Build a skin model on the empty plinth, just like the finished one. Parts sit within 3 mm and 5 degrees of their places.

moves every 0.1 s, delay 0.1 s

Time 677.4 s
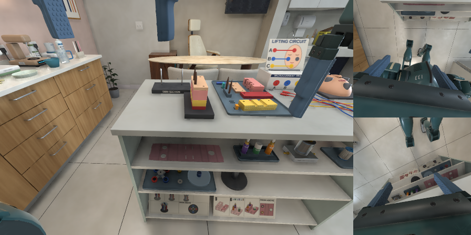C534 R554527287500600500403500526110e612507255 L481504291500600500597500474110e415485289 E515534

hold
R500498500 L500498500
R500494500e500494500 L500494500e500494500
R500488500e500488500 L500488500e500488500
R500483500e500482500 L500483500e499482500
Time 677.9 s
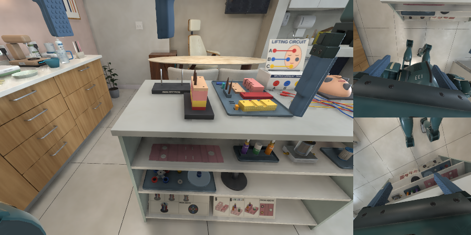C534 R554527287500600500403500526110e612507255 L481503291500600500597500474110e415485289 E515534

R500478500e500479500 L500478500e500479500
R500473500e498476500 L500473500e502477500
R500475500e499477500 L500475500e502478500
R500478500e500479500 L500479500e500479500
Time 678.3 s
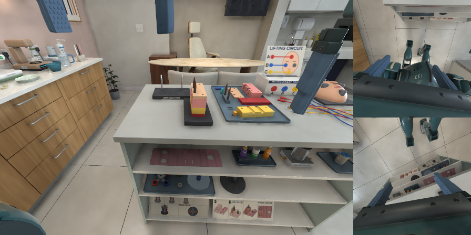C534 R554525287500600500403500526110e611506255 L481502291500600500597500474110e416484289 E515534

R500480500e500479500 L500480500e500479500
R500479500e500479500 L500479500e500479500
R500478500e500479500 L500478500e500478499
R500479500e500479500 L500479500e500479500
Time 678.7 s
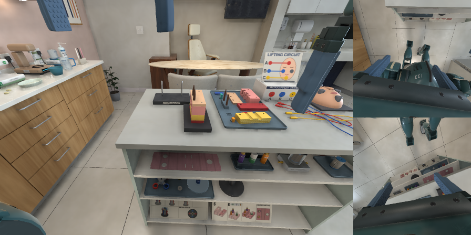C534 R554525287500600500403500526110e611506255 L481502291500600500597500474110e415484288 E515534

R500479500e500479500 L500479500e500479500
R500481500e500480500 L500481500e500480501
R500480500e500480500 L500480500e500479500
R500480500e500480500 L500480500e500479500
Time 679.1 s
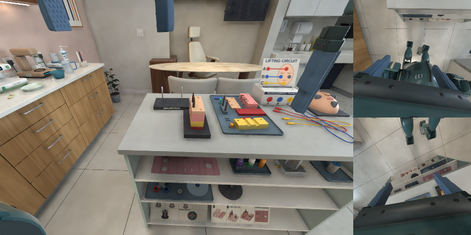C534 R554525287500600500403500526110e611506255 L481502291500600500597500474110e415484288 E515534

R500479500e500479500 L500478500e500479500
R500479500e500479500 L500479500e500479500
R500479500e500479500 L500480500e500479500
R500480500e500479500 L500480500e500480500
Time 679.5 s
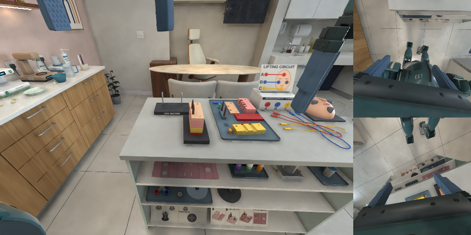C534 R554525287500600500403500526110e611506255 L481502291500600500597500474110e415484288 E515534

R500481500e500480500 L500480500e500480500
R500484500e501481500 L500484500e499481501
R500489500e502486500 L500490500e497485501
L500495500
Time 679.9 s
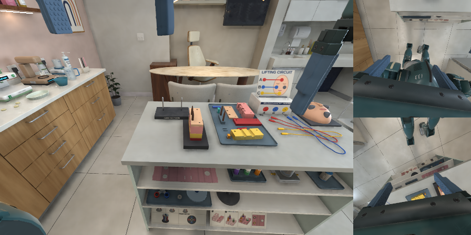C534 R554527287500600500403500526110e612507255 L481504291500600500597500474110e415485289 E515534

hold
hold
hold
hold
hold
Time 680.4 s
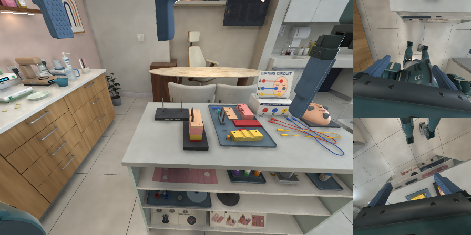C534 R554527287500600500403500526110e612507255 L481504291500600500597500474110e415485289 E515534

B502499505
B505497514
B509495525
B513493535
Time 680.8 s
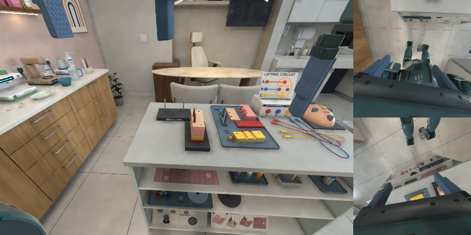C534 R554527287500600500403500526110e612507255 L481504291500600500597500474110e415485289 E515534

B516492544
B519490553
B522489561
B525488568
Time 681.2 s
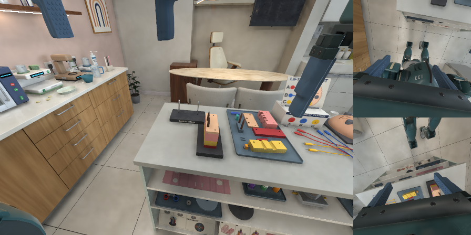C534 R554527287500600500403500526110e612507255 L481504291500600500597500474110e415485289 E515534

B527487573
B529486578
B530486581
B531486583
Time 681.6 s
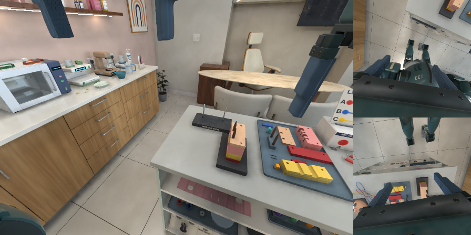C534 R554527287500600500403500526110e612507255 L481504291500600500597500474110e415485289 E515534

B531486584
B531485583
B530486581
B528486576
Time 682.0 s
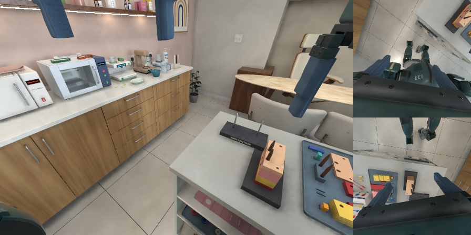C534 R554527287500600500403500526110e612507255 L481504291500600500597500474110e415485289 E515534

B526487572
B524488566
B522490560
B519491551
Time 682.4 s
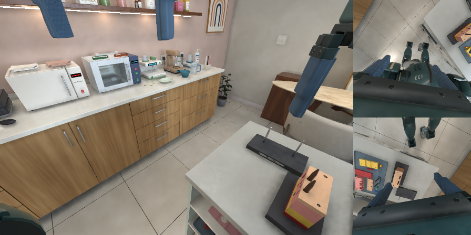C534 R554527287500600500403500526110e612507255 L481504291500600500597500474110e415485289 E515534

B515492542
B511494533
B508496523
B504498512
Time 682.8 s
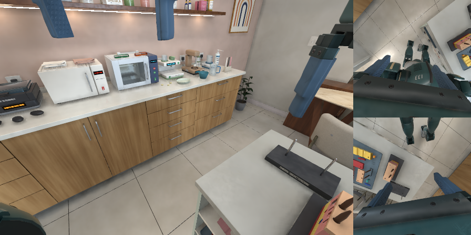C534 R554527287500600500403500526110e612507255 L481504291500600500597500474110e415485289 E515534

hold
hold
hold
hold
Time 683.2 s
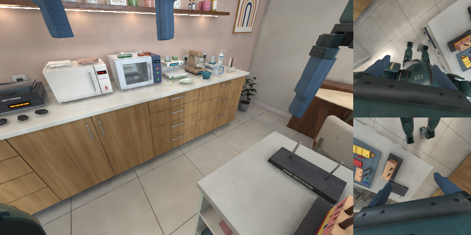C534 R554527287500600500403500526110e612507255 L481504291500600500597500474110e415485289 E515534

hold
E493501
E473503
E442506
